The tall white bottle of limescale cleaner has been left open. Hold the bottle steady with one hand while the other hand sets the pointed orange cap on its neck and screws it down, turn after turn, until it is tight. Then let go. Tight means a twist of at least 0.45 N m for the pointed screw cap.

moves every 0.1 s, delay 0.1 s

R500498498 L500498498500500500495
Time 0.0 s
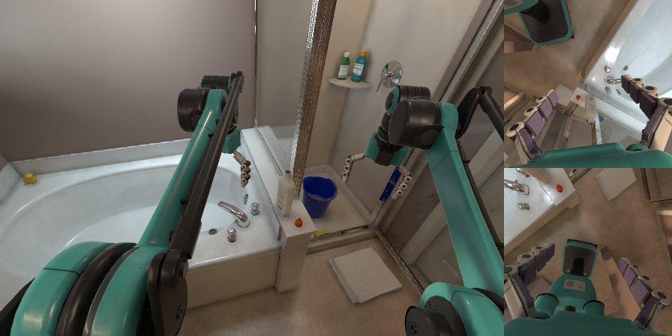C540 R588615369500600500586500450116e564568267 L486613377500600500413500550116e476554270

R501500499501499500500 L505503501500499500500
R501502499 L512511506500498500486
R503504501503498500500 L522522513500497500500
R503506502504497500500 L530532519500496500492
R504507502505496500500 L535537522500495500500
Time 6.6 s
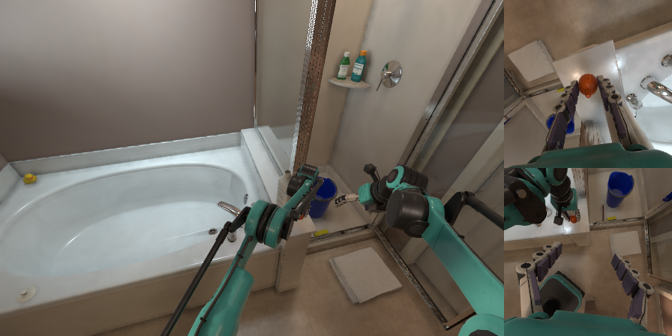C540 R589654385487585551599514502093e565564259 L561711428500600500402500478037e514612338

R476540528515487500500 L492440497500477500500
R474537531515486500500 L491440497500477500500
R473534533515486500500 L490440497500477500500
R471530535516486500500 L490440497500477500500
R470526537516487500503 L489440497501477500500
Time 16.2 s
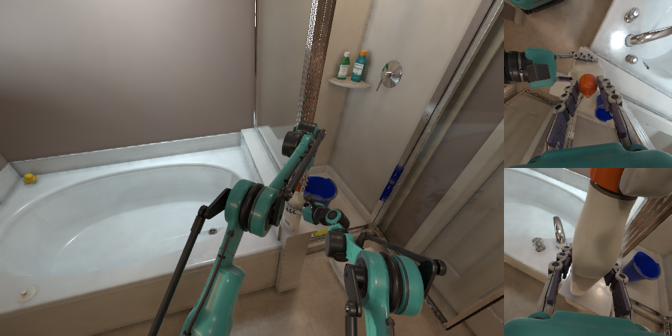C540 R551699426453550573584500554048e567607299 L552666425500600500429500571037e506590329

L501501499500559500500
L501501499500560500500
L501501498500560500500
L501502498500559500500
L501502498500559500500
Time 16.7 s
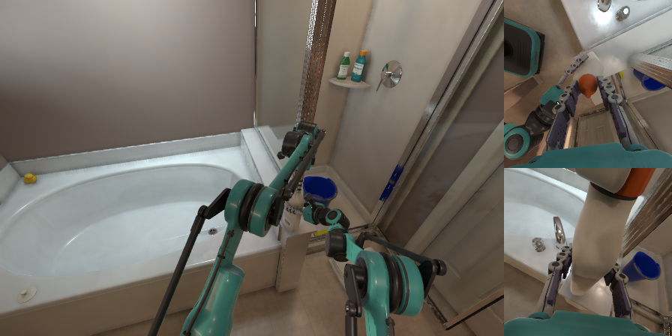C540 R551699426453550573584500554048e567607299 L552667425500600500514500599037e506590329

L501502499500559500500
L501502499500559501500
L501502499500559501500
L501502498500560501500
L501502498500559501500
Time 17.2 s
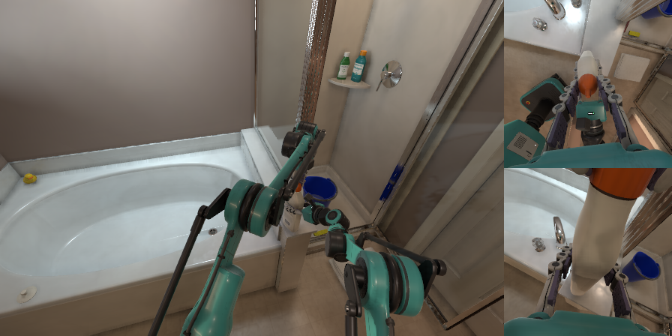C540 R551699426453550573584500554048e567607300 L552667426500600500587500550037e506590329

L501503499500553501500
L501503499500545501500
L501503499500529501500
L500502499500515501500
hold
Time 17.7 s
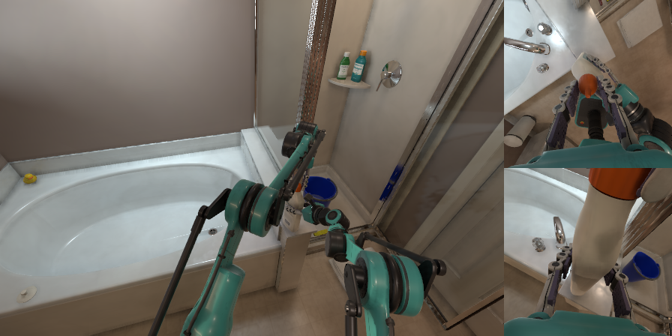C540 R551699427453550573584500554048e567607300 L552667426500600500599500484037e506591329

hold
hold
L500498499500500500500
hold
hold
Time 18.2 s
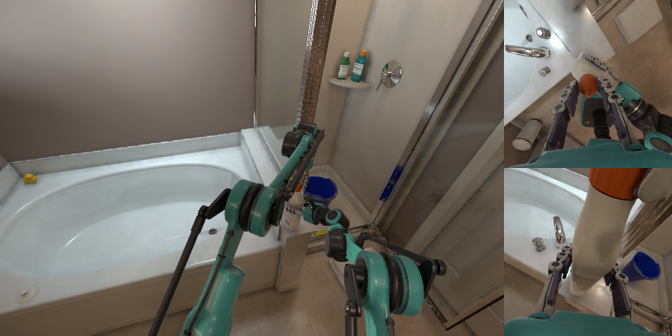C540 R551699426453550573584500554048e566607299 L552667426500600500598500481037e506591329

hold
L500498499500500500515
L500498499500500500512
hold
hold
L500498498501499500500
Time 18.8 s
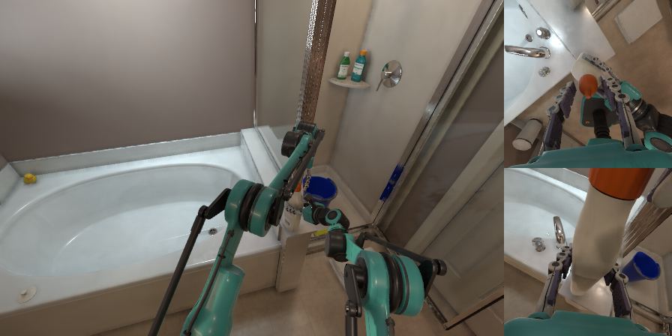C540 R551699426453550573584500554048e566607299 L552667426500600500598500481049e506591329

L501499498501483501500
L501501498500461501500
L501501498500444500500
L500499498500436500500
L500497498500434500500
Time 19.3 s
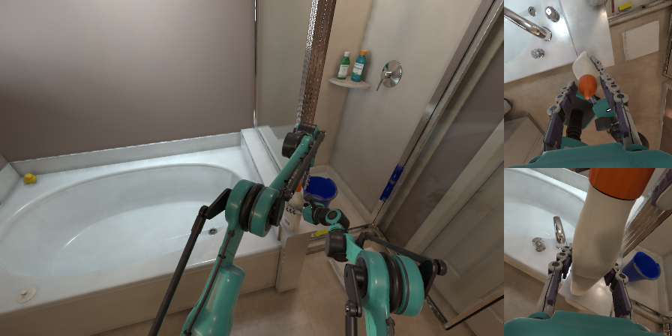C540 R551699426453550573584500554048e566607299 L552668425500600500592500538049e506590329

L500496498500435500500
L500497498500451500500
L500498498500473500500
hold
L500498499500498500460
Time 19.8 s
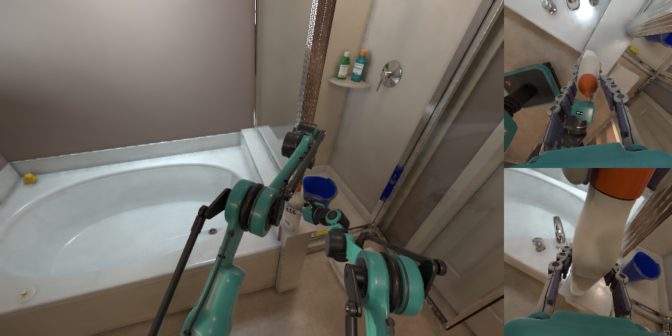C540 R551699426453550573584500554048e566607299 L552667425500600500551500586049e506590329

L500498499500500500460
L500498499500500500460
hold
L501498498500500500490
L501498498501500500490
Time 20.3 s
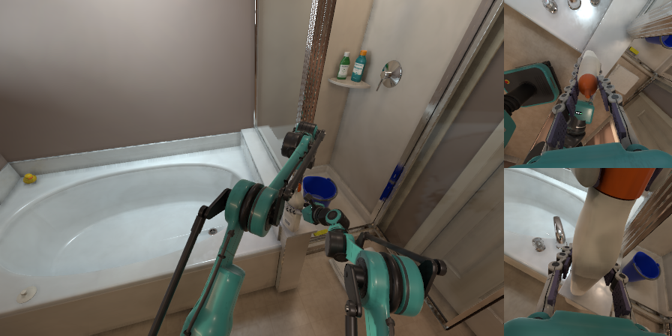C540 R551699426453550573584500554048e566607299 L552667425500600500550500586037e506591329

L501498498501501500490
L500498499500512500500
L500498499500527500500
L500498499500540500500
L500498498501545500500
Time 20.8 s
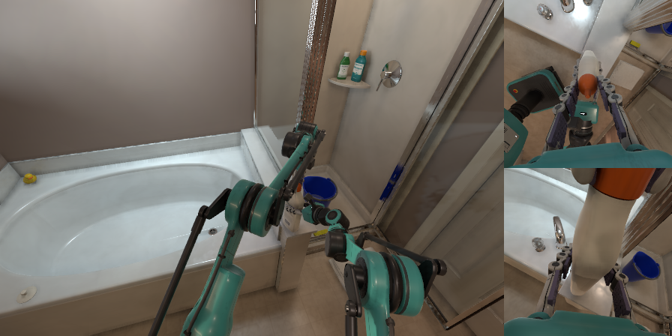C540 R551699426454550573585500553048e566607299 L552667425500600500571500571037e506591329

L500498498501536500500
L500498499500522500500
L501498499500510500500
hold
hold
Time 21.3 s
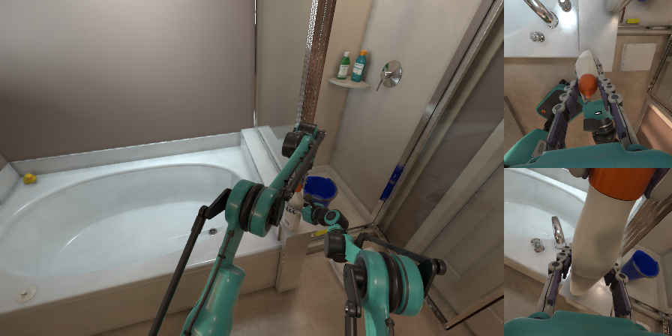C540 R551699426455550574585500552048e566606299 L552667425499600500589501546037e506591329

hold
L500498499
hold
L501498499
hold
L501498498
R500498498501497500500
hold
L501498499500503500523
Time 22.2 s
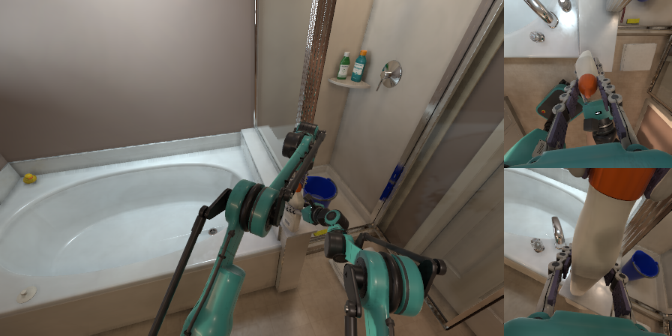C540 R551699426455550574585500552048e566606299 L552667425499600500589501546037e506590329

hold
hold
R501498499
hold
L499489498
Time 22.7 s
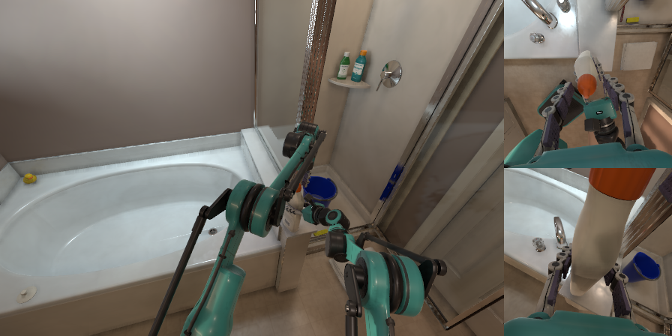C540 R551699426453550573584500554048e567607299 L552667425499600500590501544060e506591329

L500476498
L499461498
L499451498
R500495501 L491451492
R499490503 L481457485
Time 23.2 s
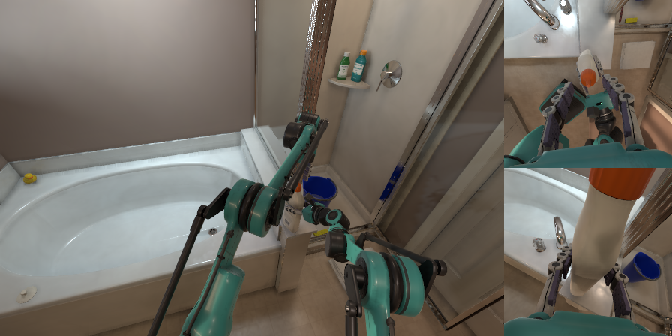C540 R551699426453550573584500554048e567607299 L552654425499600500590501544060e505588327

R495488514 L471468478
R490489527 L466478474
R487493538 L469487476
R487496543 L476492482500500500500
R489499537 L485495488
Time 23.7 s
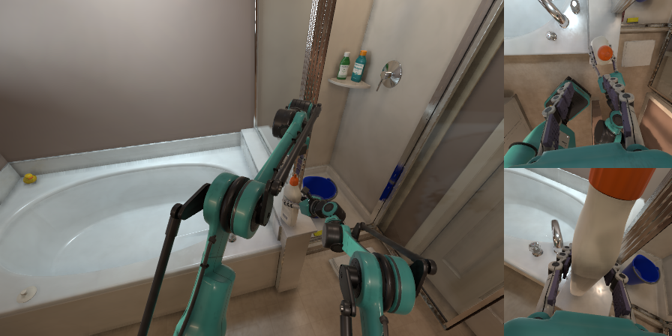C540 R548697437453550572584500555048e564615303 L539643416500600500590500544060e497574316

R492502527
R496503515
R498504506500501500539
hold
hold
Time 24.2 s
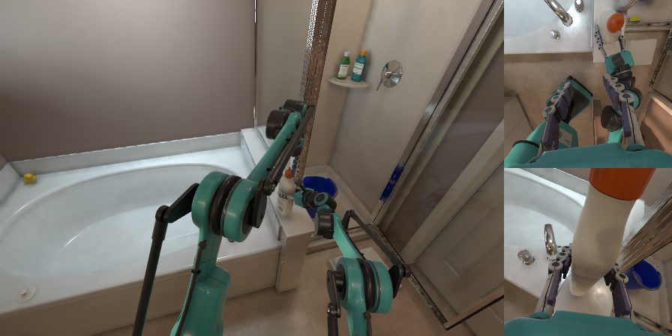C540 R545699447453550573584500554048e563624305 L537643414500600500590500544060e496572314

hold
R500499499
hold
hold
R505493491
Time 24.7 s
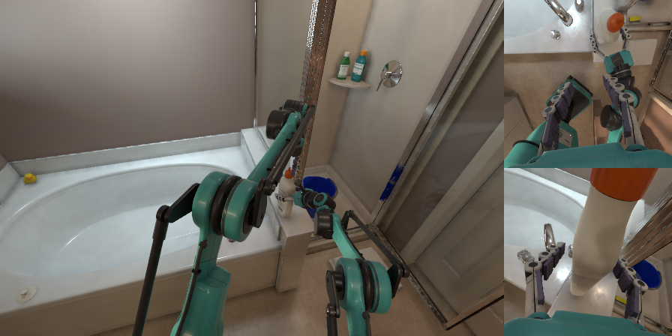C540 R545699447453550573584500554087e563624305 L537643414500600500590500544060e496572314

R512485479
R521476467
R526470459
R529468455
R529467453 L500498499
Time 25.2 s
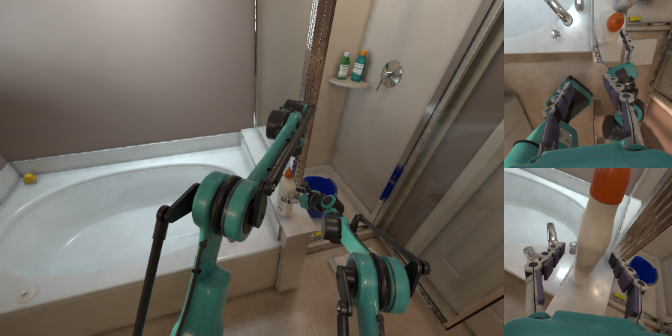C540 R552692436454550573584500554087e567606299 L537643414500600500590500544060e496573314

R526470457
R522474464
R515482476500499501500
hold
R503496496
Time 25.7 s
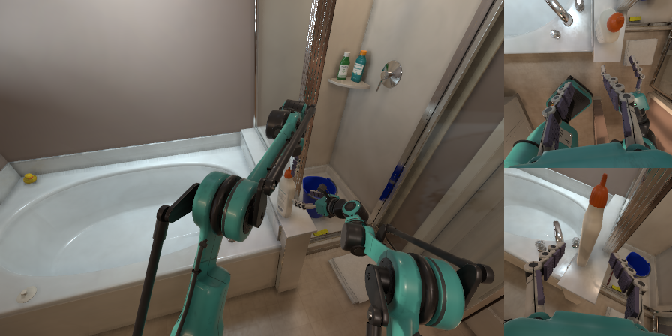C540 R562681420453550573584500554087e570593291 L537643414500600500590500544060e496573315

hold
hold
hold
hold
hold
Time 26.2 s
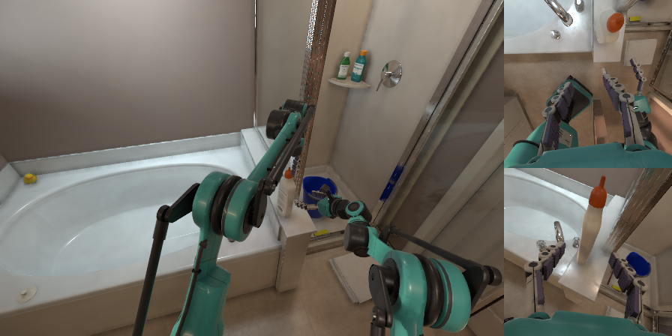C540 R562681420453550573584500554087e571593290 L537643414500600500590500544060e496573315

hold
hold
hold
hold
hold
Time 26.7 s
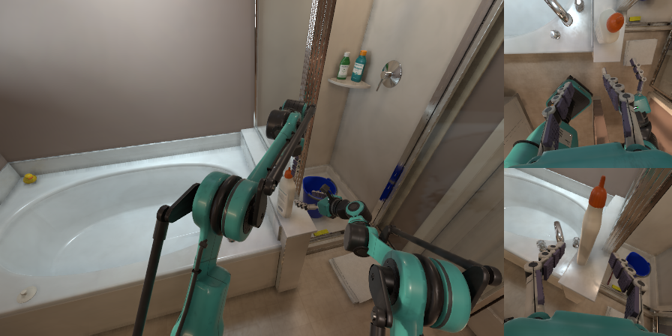C540 R562681420453550573584500554087e571593290 L537643414500600500590500544060e496573315

done
